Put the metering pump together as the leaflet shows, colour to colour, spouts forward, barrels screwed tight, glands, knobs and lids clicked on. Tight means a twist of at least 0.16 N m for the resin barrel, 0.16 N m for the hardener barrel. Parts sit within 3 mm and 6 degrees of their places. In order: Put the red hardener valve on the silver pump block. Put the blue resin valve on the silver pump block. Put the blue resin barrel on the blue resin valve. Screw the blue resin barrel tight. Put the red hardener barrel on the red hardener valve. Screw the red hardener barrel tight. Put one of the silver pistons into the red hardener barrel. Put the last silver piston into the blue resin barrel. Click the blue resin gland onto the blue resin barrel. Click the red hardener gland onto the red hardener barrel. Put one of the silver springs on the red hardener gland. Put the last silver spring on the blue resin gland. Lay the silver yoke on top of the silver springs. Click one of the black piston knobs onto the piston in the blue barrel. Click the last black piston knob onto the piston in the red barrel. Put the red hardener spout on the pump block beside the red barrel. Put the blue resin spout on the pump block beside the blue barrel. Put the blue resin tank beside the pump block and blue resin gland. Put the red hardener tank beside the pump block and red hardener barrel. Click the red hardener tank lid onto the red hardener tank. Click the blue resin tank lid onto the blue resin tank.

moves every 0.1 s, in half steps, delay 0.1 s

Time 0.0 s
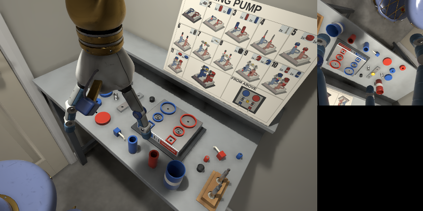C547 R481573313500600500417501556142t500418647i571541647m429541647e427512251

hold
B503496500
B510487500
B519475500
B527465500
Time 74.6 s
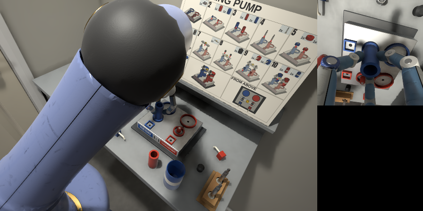C547 R510623362500600499586501551026t500480646i518511646m481510646e494525291

R500502502500552500500
R502502502500552500500i490493495
R502502502500552500500
R502502502500552500500
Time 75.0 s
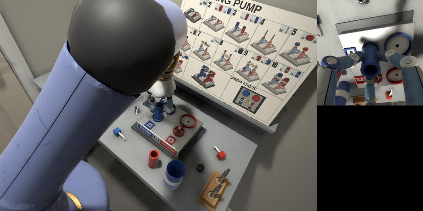C547 R509623362499600500599501514026t500480646i518511646m481510646e491524293

R500502502500552498500
R500502502500552498500
R500502502500552500500
R502502500500554500500
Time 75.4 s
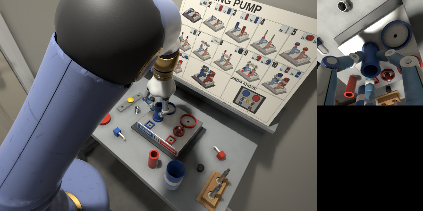C547 R509623362500600500597500475026t500480646i519511646m481511646e488522294

R502502500500554500500
R500502502500552500500
R500502500500552500500
R500502500500552500500
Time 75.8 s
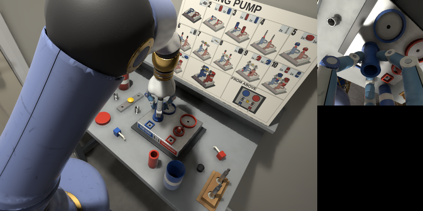C547 R509623363499600500579501439026t500480646i519511646m481511646e486521296

R500502500500552498500
R500502500500552498500
R500502500500552500500
R502502500500544500500
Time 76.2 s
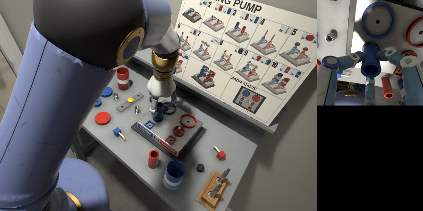C547 R509623363500600501550500413026t500480646i519510646m481511646e484520297

R500502500500522500500
R500502500500506500500
hold
hold
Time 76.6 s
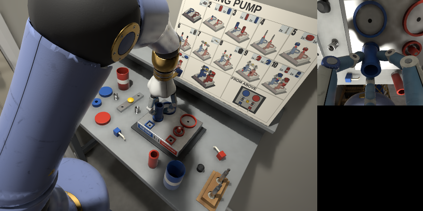C547 R509623363500600501531501405026t500480646i519510646m481511646e483520297

Rt500506498i494497498m506496498
R500500500500496500500t500501500i499500500m501500500
R500498500500488500500t500499500i501500500m499500500e511506491
R500498498498480500500t500498500i501500500m499501500e520510485
R500498498500476500500t500498500i502500500m498501500e525512483
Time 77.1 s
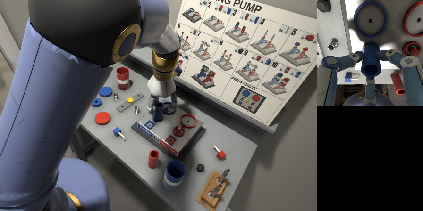C547 R509623363500600501535501406029t500479647i520512646m480512646e484520297

R500498500500470500500t500498500i502501500m498502500e529514482
R500498500500450500500t500493500i505503500m495503500e544524474
R502500500500428500500
R502500500500410502500
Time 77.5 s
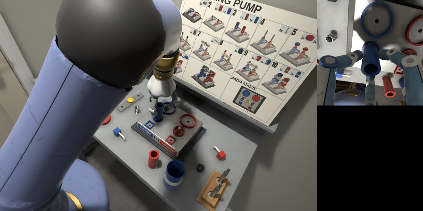C547 R509623363500600500557500418035t500476647i523512646m478513646e491524292

R498500500500396502500
R498500500500392500500m499500500
R500500500500392500500
R500502500500392500500
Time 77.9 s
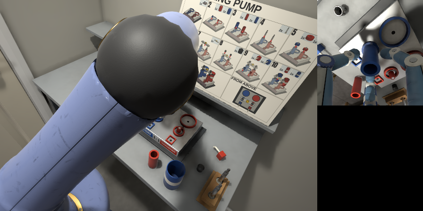C547 R509623362500600500597500477043t500471647i526514646m475515646e498529288

R500502500500392500500
R500500500500390500500
R500500500500392500500e527528492
R500500500498392502500
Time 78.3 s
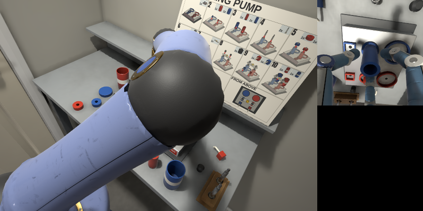C547 R510623362500600500584500555043t500471647i526514646m474515646e505535285

R500500500498392500500
R502500500500390500500
R500500500500392500500
R500500500500392500500
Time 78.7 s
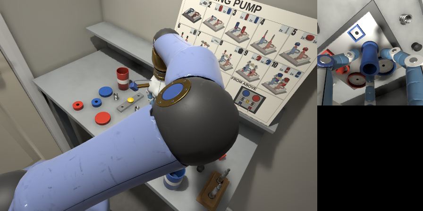C547 R510623362500600499518501598043t500471647i526514646m474515646e511542283

R500500500500392500500
R500500500500390500500
R500500500498392500500e522540499
R498500500498392500500
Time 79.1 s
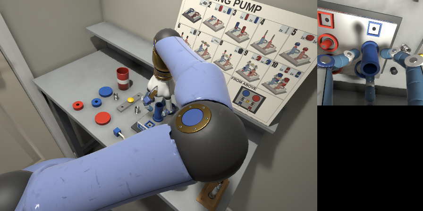C547 R510623363500600500441500581043t500471647i526514646m474515646e516549282

R498502500500392500500
R500500498500392500500
R500500500500392500500
R500500500500392500500e506512503
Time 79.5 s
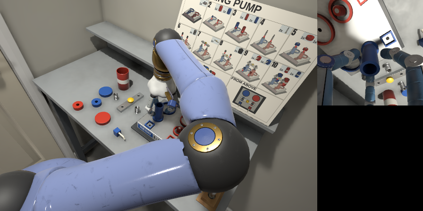C547 R510623363500600500401500513043t500471647i526514646m474515646e520557282

R498500500500392500500
R500500500500392500500e500500502
R500500500500392500500e498498502
R500500500500402500500
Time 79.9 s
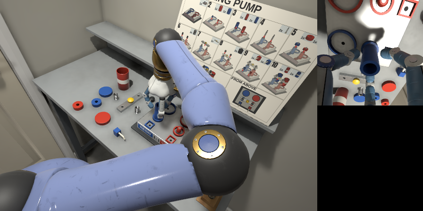C547 R510623363500600500422500438043t500471647i526514646m474515646e521559282

R500498500500418500500
R500500500500440500500
R498500500500462500500
R500500500500482500500
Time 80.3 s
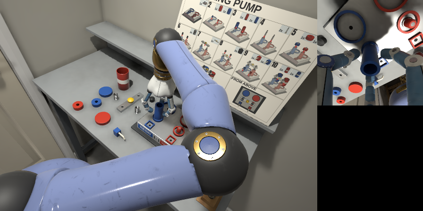C547 R509623363500600500472500404043t500471647i526514646m474515646e522561282

hold
hold
hold
Rt500506500i496498500m504498500
hold
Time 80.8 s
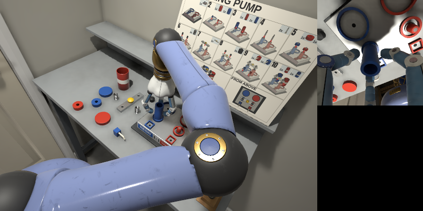C547 R509623363500600500479500402043t500471647i526514646m475515646e522562283

hold
Rt500506500i496498500m504498500
Rt500506500i496498500m504498500
Ri496498500m504498500
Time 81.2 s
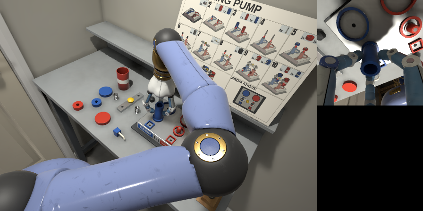C547 R509623363500600500479500402031t500478647i521512646m479512646e522562283

Rt500500499i496498500m504498500
Rt500504498i497498499m502498499
Rt500508497i493496497m507496497
Rt500513495i489494494m511494494
Ri488493494m512493494
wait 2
R500500500500512500500
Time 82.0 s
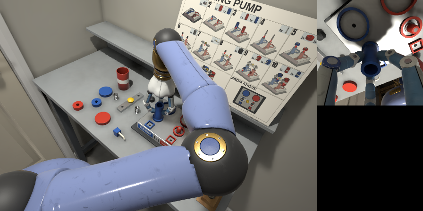C547 R509623363500600500479500402026t500480647i519511646m482511646e522562283

R500500500500532500500
R498500498500548500500
R498502498500552500500
R500502498500554500500
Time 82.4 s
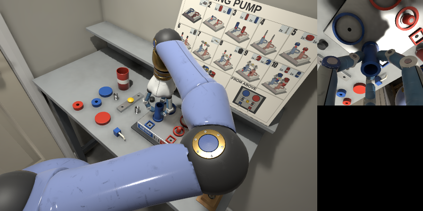C547 R510623363500600500455500411026t500480647i519510646m482511646e521560282

R500502500500554500500
R498502500500554500500
R498502500500552500500m510493495
R498500498500552500500
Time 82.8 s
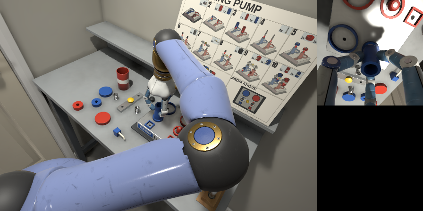C547 R510623363501600500424501435026t500480647i519510646m482511646e519556282

R498500500500552500500
R498502500500554500500
R498502500500554500500
R498500500500552500500
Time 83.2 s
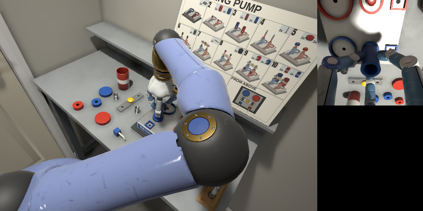C547 R510623363501600500405501469026t500480647i519510646m482511646e517552282

R498500500500554502500
R498502500500554500500
R498502500500554500500
R498500500500552500500
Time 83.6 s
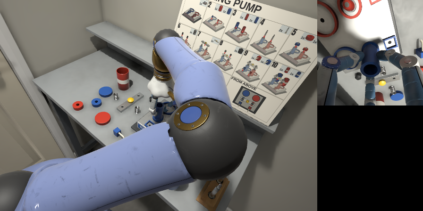C547 R510623363501600500400501509026t500480647i519510646m482511646e515548283

R498500500500552502500
R498502500500552500500
R498502500500554500500
R498500502500552500500
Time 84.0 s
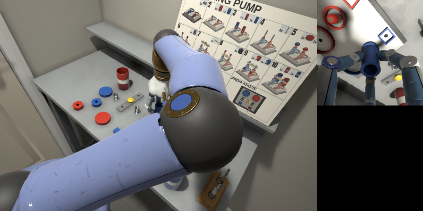C547 R510623363501600499411501546026t500480647i519511646m481511646e512544283

R498500502500552500500
R498502502500554500500
R498502502502554500500
R498500502502552500500m510492495
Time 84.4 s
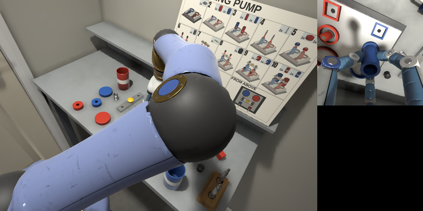C547 R510623362501600499437501577026t500480647i519510646m482511646e509540284

R498500502500552500500
R498502502500552500500
R500502502500552500500
R500500502500552500500
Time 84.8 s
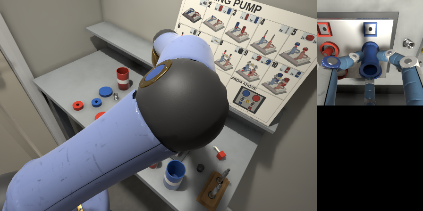C547 R510623362501600499471501596026t500480647i518511646m481510646e506536285

R500500502500554500500
R498502502502554500500
R500502502502552500500
R500500502500552500500
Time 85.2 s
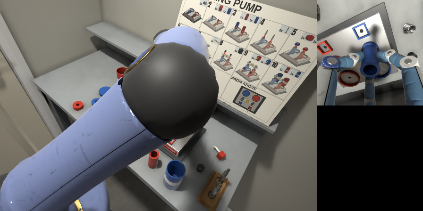C547 R510623362500600499510501599026t500480647i518511646m481510646e503533287

R500500502500554500500
R500502502500552500500
R500502502502552500500
R500500502502554500500
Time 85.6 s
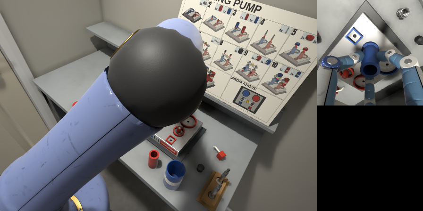C547 R510623362500600499548501588026t500480647i518511646m481510646e500530288

R500500502500552500500i490493495m511494495
R500502502500552500500
R500502500500552500500
R500502500500552500500
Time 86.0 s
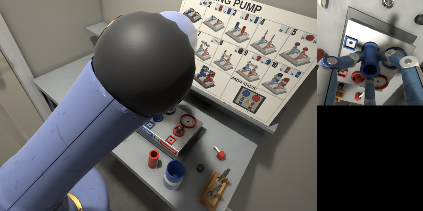C547 R510623362499600499578501563026t500480647i518510646m481510646e497528290

R500500502500554500500
R500500502500554498500
R500502500500552498500
R500502500500552500500
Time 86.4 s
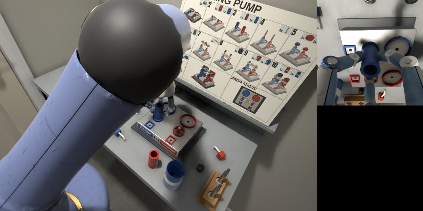C547 R509623362500600500596500527026t500480647i518510646m481510646e493526291

R500502500500552500500
R500500500500554500500
R500502500500554500500
R502502500500552500500
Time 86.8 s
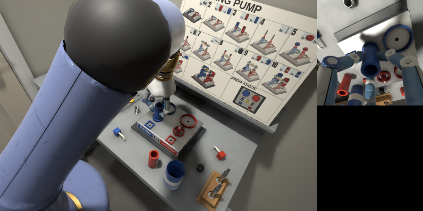C547 R509623362499600500599501488026t500480647i519511646m481511646e491524293

R502500500500552500500
R500502500500552498500
R500502500500552498500
R500500500500554500500
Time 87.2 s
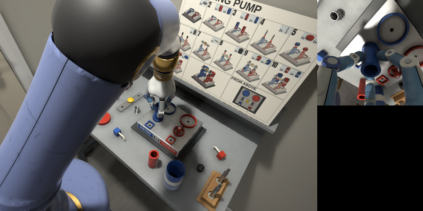C547 R509623362500600500587500451026t500480647i519511646m481511646e488522294

R500502500500554500500
R502502500500552500500
R500500500500552500500
R500502500500552500500
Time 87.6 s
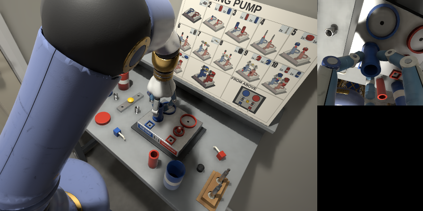C547 R509623363499600500561501421026t500480647i519511646m481511646e486521296

R500502500500552500500
R500500500500540500500
R500502498500520500500
hold
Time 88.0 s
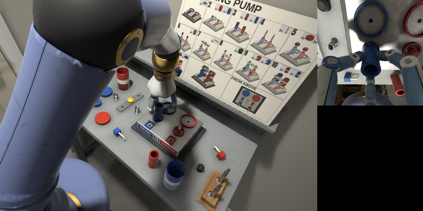C547 R509623363500600501533501406026t500480647i519510646m482511646e484521297

hold
R500500500498500500500t500508497i492494496m508494496
R500498500498498500500t500503499i497498499m503498499
R500498500500490500500t500499500i501500500m499500500e513504492
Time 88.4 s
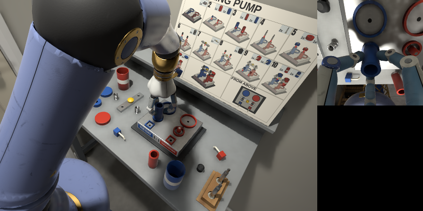C547 R509623363500600500532500405026t500480647i519510646m482511646e484521297

R500496500500480500500t500499500i501501500m499501500e523508483
R502498498500476500500t500498500i501501500m498501500e525510483
R500498500500472500500t500498500i502501500e527512482
R500500500500454500500t500493499i505503500m495503500e544524474
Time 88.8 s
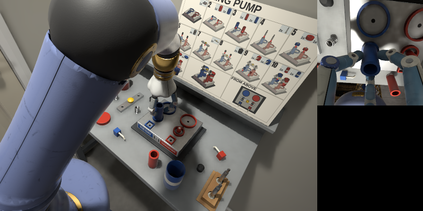C547 R509623363500600500545500411031t500477647i521512646m480512646e487522295

R500500500500432500500t500492499i505503500m495503500
R502500500500414500500
R500500500500402500500t500498500
R500500500500398502500
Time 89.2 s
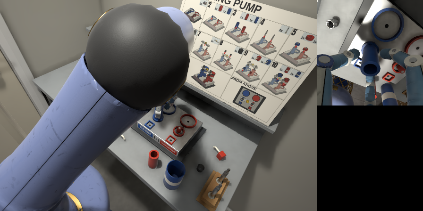C547 R509623363500600500585500447043t500470646i526514646m475515646e495526290

R500500500500398502500
R500500500500398500500
R500500500500398500500
R500500500500398500500
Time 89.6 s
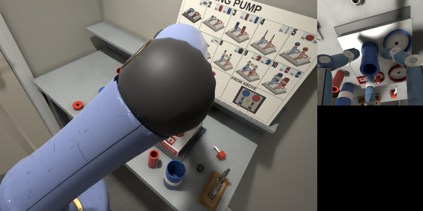C547 R509623362500600500598500519044t500470646i526515646m474515646e502532287

R500500500500398500500
R498500500500398500500
R500500500498398500500
R500500500498398500500
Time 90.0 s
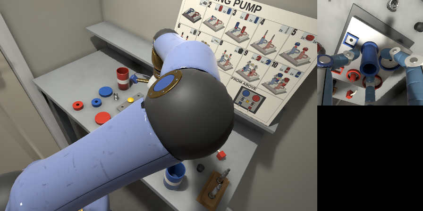C547 R510623362500600500557500582044t500470646i526515646m474515646e508538284

R500500500500398502500
R500500500500398502500
R500500500500398500500
R498500500500398500500
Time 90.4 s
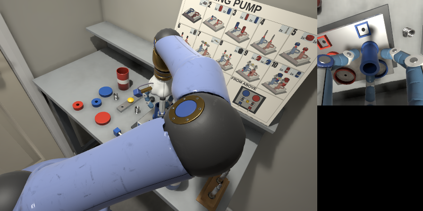C547 R510623363500600500484500599044t500470646i526515646m474515646e514546283

R498500500500398500500
R500500500500398500500
R500500500500398498500e518534501
R500500500500398498500
